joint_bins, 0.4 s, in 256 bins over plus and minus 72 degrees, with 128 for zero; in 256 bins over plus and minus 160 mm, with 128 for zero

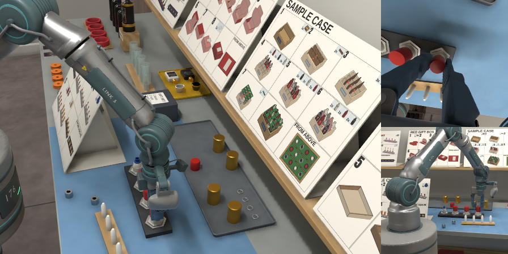R joints 14 44 93 0 43 149, 610 -140 58, -1 1 -100, 28 -96 -1, 29. Torso joints 167. Base. Camera 713 -993 881, -2 84 -54, 100 4 2

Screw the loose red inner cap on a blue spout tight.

128 127 129 127 127 153 0 128 128 128 128
